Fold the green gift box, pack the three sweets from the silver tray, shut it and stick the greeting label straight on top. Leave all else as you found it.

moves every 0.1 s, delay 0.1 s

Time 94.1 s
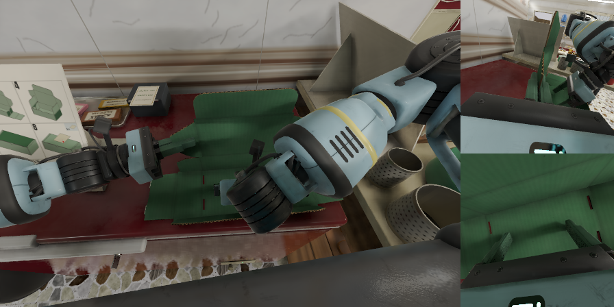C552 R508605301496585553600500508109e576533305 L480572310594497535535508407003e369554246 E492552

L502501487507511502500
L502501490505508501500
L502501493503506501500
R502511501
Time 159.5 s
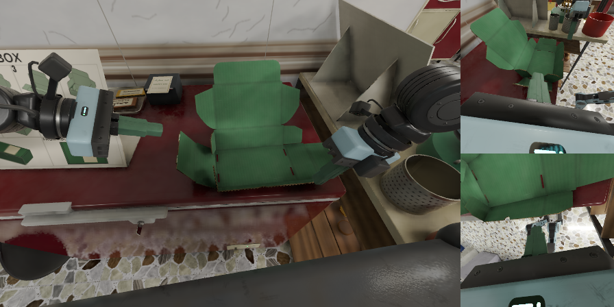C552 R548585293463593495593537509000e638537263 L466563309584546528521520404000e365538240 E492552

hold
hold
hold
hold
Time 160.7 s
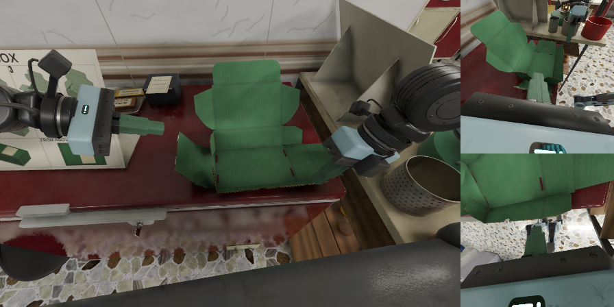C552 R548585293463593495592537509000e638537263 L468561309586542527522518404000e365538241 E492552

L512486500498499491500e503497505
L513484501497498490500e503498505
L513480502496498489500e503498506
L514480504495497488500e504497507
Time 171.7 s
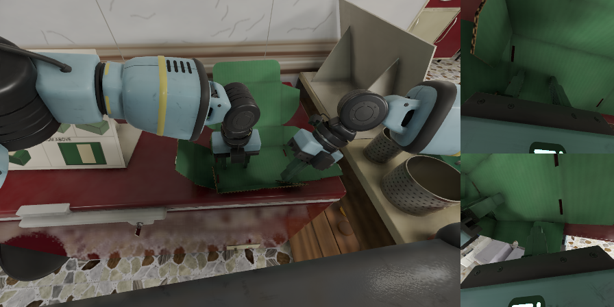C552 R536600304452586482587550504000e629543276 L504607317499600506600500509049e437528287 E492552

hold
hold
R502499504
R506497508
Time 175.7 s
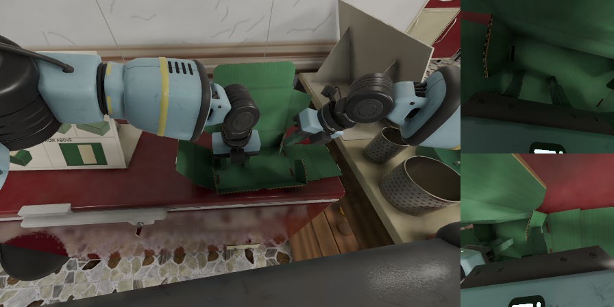C552 R541597331456586527590541516000e630541276 L504608318499600506600500509049e437527287 E492552

R490504502
R491504503
R491503504
R491503504
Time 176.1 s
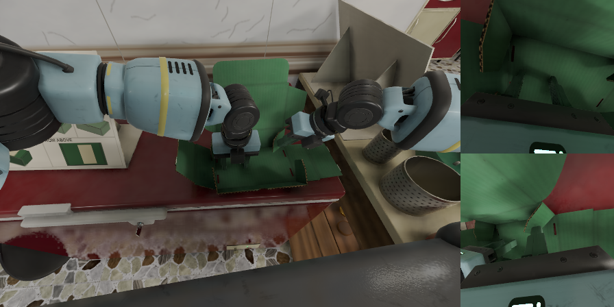C552 R536598332455585529589542516000e627542278 L504608318499600506600500509049e437527287 E492552

R492503505
R493503505
R494504506
R494505507
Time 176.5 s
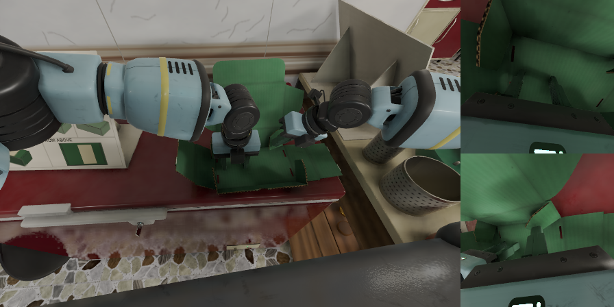C552 R533599334455585529589542516000e625542281 L504608318499600506600500509049e437527287 E492552

R495505506
R496505506e495498505
R497504505
R498502504
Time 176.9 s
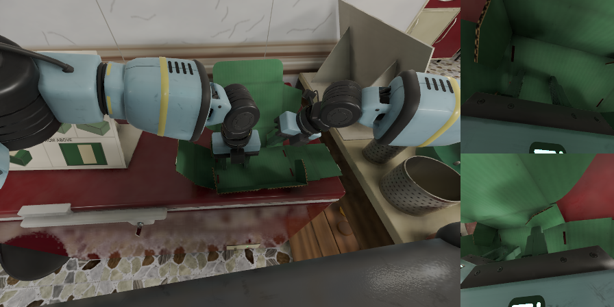C552 R531601336455585529589542516000e622542283 L504608318499600506600500509049e437527287 E492552

hold
hold
hold
R504499499500498499500
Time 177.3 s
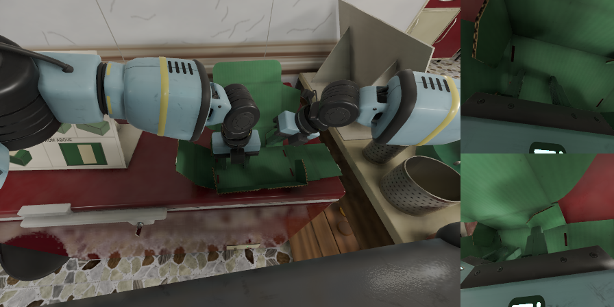C552 R531601336455585529589542516000e622542284 L504608318499600506600500509049e437527287 E492552

R509497496500495498500
R514495494501492498500
R516493493501490497500
R517492493501488496500
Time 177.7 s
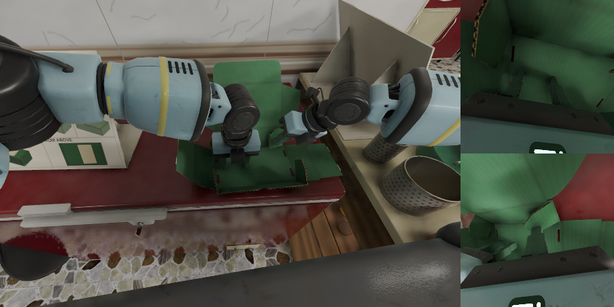C552 R536599333455586525588538527000e626541280 L504608318499600506600500509049e437527287 E492552

R516493494501486495500
R514494496502485494500
R513493498502484494500
R514493498502484494500
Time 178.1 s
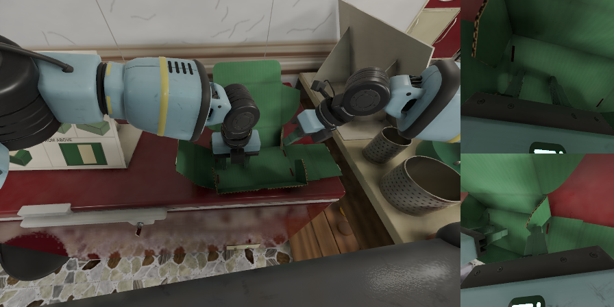C552 R543595331458589518583530547000e628540277 L504608318499600506600500509049e437527287 E492552

R514493498502483494514
R511493498501483494507
R507493498501484494509
R503493497502484494500e496492504 Le501505502
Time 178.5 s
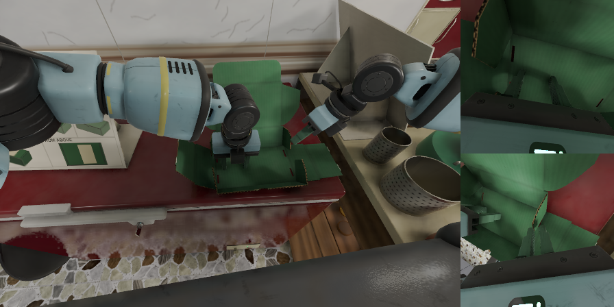C552 R547592329462592510571522567006e629538277 L504608318499600506600500509049e437527287 E492552

R501492495502483494513
R500492495502484494500
R500493496502484494507
R500493496502483494500
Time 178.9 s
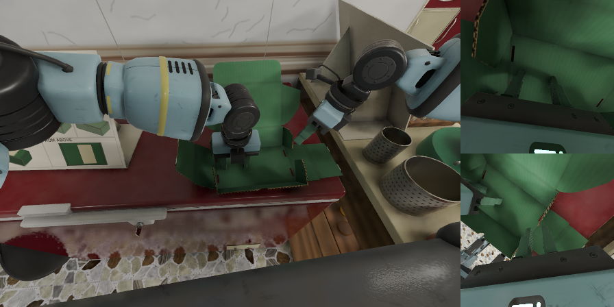C552 R547588327469595505553513584026e627535279 L504608318499600506600500509049e437527287 E492552

R501493496501483494512
R501495496501484494500
R500497496502484494520
R499499496502484494500e493493506 Le501505502
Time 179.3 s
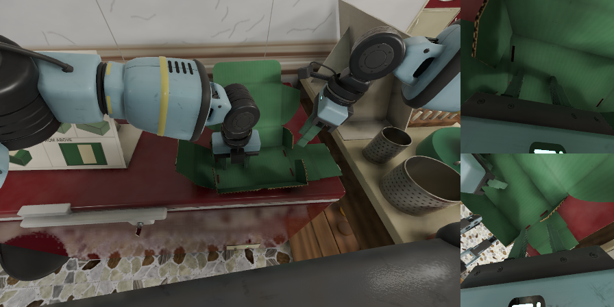C552 R548585325477597500531507595052e624534281 L504608318499600506600500509049e437527287 E492552

R498501496502484494525
R497502497502484494500
R497502497502484494521
R497501498502484494500
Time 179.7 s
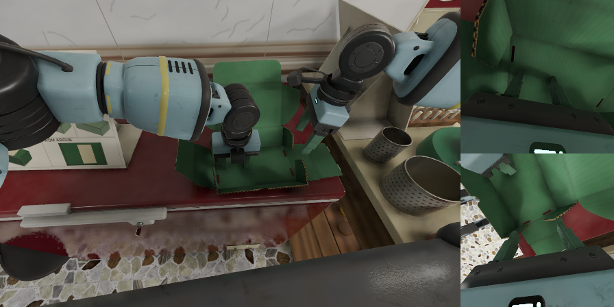C552 R546585323486599499508502600091e621532284 L504608318499600506600500509049e437527287 E492552

R498501498501486495509
R499502498501490496500
R499502499501494497500
R500501501500497499500
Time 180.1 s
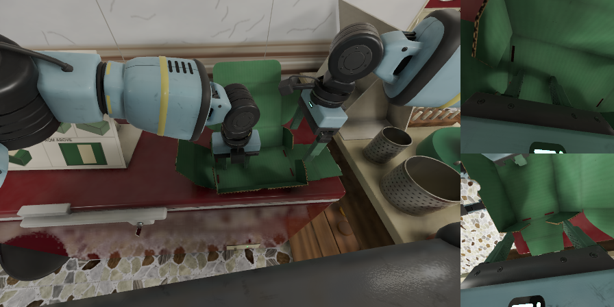C552 R545586321493600500491500600100e618531286 L504608318499600506600500509049e437527287 E492552

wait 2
R500501501
hold
R501503501
R501505501
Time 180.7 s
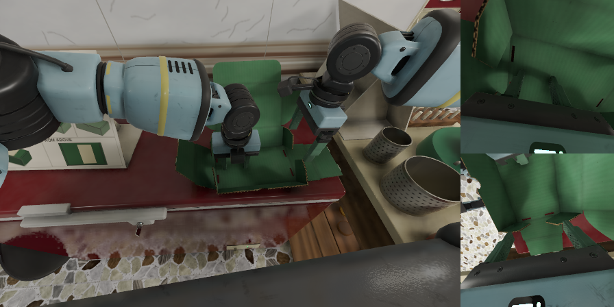C552 R546586321493600499491500600100e618531286 L504608318499600506600500509049e437527287 E492552

R501506501
R501507501
R501507501
R501506501
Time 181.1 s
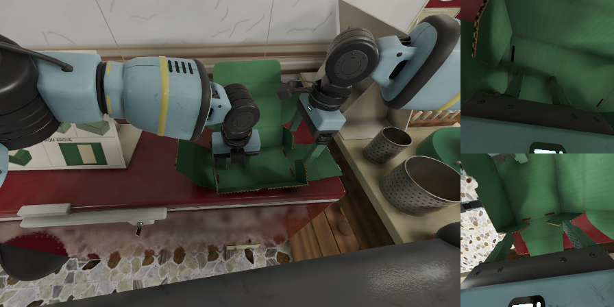C552 R546588321493600499491500600100e618532286 L504608318499600506600500509049e437527287 E492552

R501504502
R500504502
R500504502e499497501
R500503501
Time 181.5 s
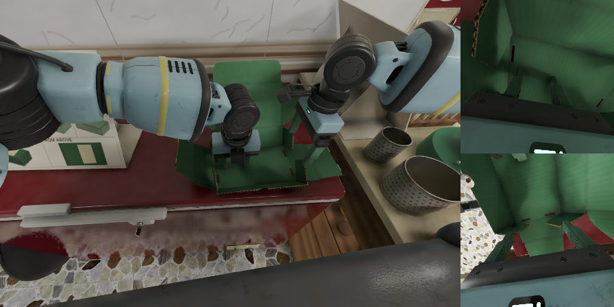C552 R546590322493600499491500600100e618532286 L504608318499600506600500509049e437527287 E492552

R500501501e500502500 L500501501500500500500
Re500504501
hold
L500501500
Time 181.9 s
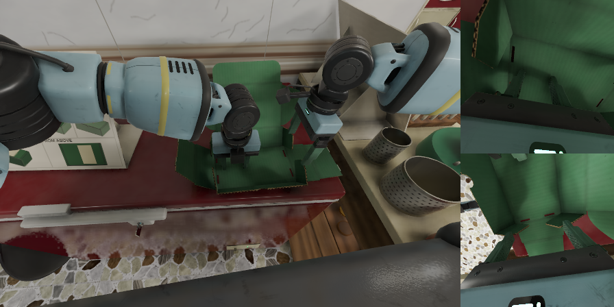C552 R546590322493600499491500600100e618533286 L504607317499600506600500509049e437527287 E492552

hold
hold
R501502500500500499500 L500502500
L500504500
R501503500 L500505500
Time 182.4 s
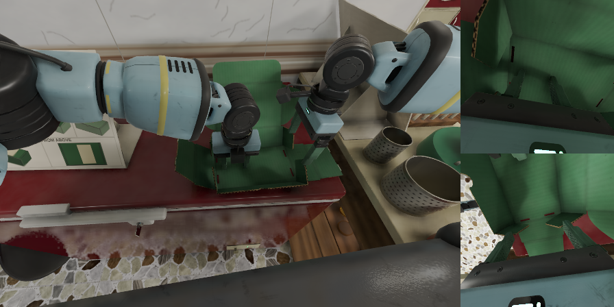C552 R546590322494600499491500600100e618533286 L504607318499600506600500509049e437527287 E492552

R500503501500500500491
R500504501 L500506500
hold
hold
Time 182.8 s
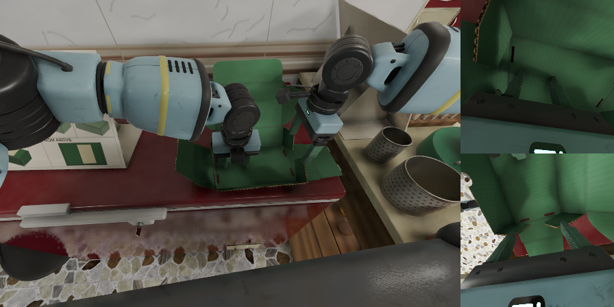C552 R546590322494600499491500600090e618533286 L504607318499600506600500509049e437527287 E492552

R500503500500500500494
R500504500
hold
R500503500500500500494
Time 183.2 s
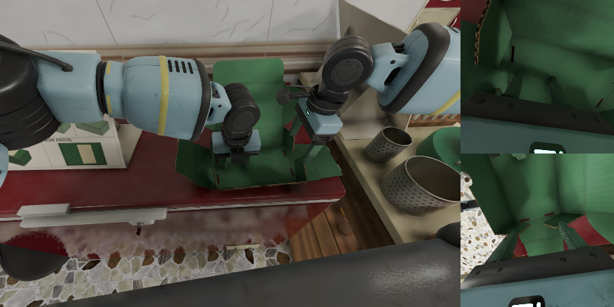C552 R546590322494600499491500600084e618533286 L504607318499600506600500509049e437527287 E492552

hold
R500503501500500500495
hold
R500503500500500500494
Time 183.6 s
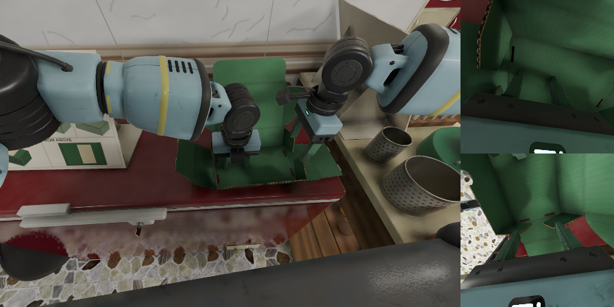C552 R546591322494600499491500600073e618533286 L504607318499600506600500509049e437527287 E492552

R500504500
R500504501500500500494
R500504501
R500504501500500500495
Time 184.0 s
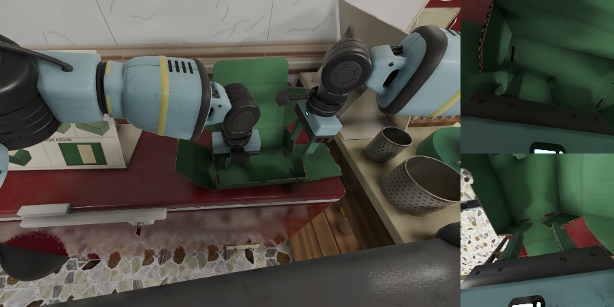C552 R546591322494600499491500600060e618533286 L504607318499600506600500509049e437527287 E492552

hold
R500504500500500500495
R500505500
R500504501499500500495
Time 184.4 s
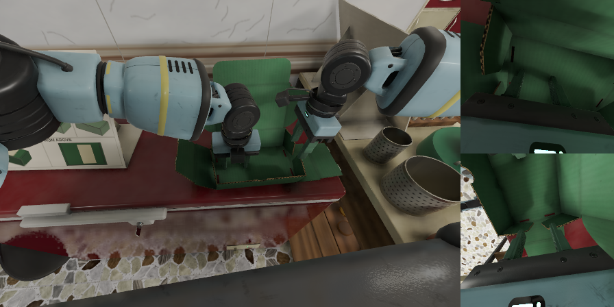C552 R546592322494600500491500600049e618534286 L504607318499600506600500509049e437527287 E492552

R500505501
R499505501500500500495
hold
R500505501500500500496
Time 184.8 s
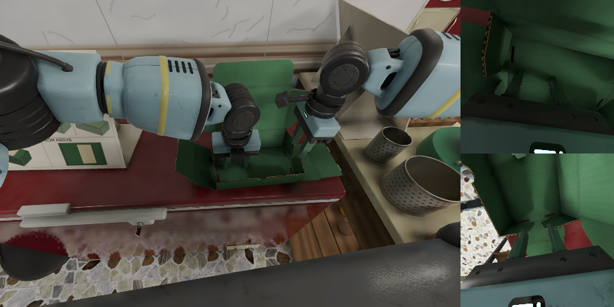C552 R546592322494600499491500600039e618534287 L504607318499600506600500509049e437527287 E492552

R500506501
hold
R500505501
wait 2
R500505501500500500503
R500505501500500500503
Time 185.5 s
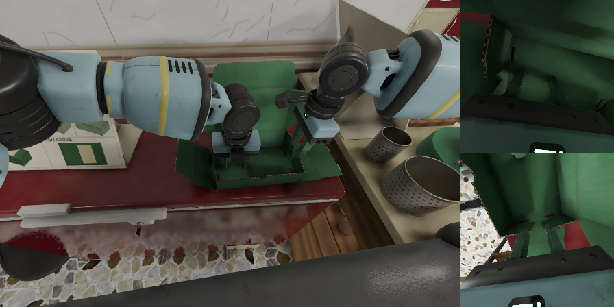C552 R546593322494600500491500600034e618534287 L504607318499600506600500509049e437527287 E492552

R500506500499500500497
hold
R500505501
hold
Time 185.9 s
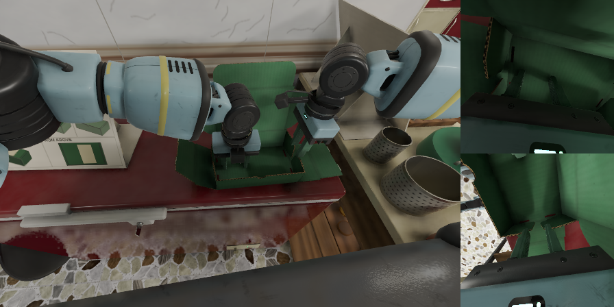C552 R546593322493600499491500600031e618534287 L504607318499600506600500509049e437527287 E492552

hold
R500505501500500500497
R500506501500500500492
hold
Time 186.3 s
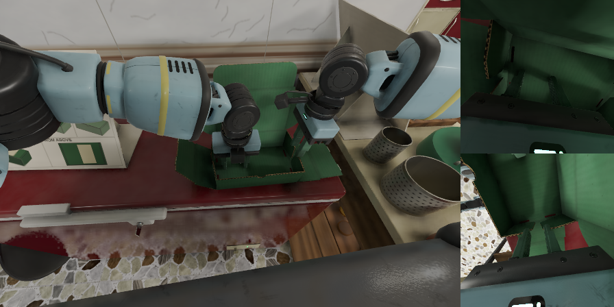C552 R546594322493600499491500600022e618535287 L504607318499600506600500509049e437527287 E492552

R501505501500500500496
R501506500
R500506500499500500496
R500507500
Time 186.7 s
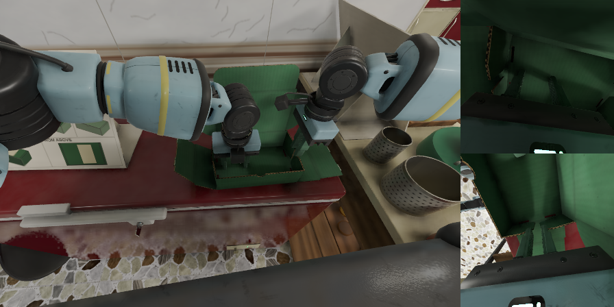C552 R546595322493600499491500600013e618535287 L504607318499600506600500509049e437527287 E492552

R500506500500500500497
R501507500
hold
R500506500499500499500
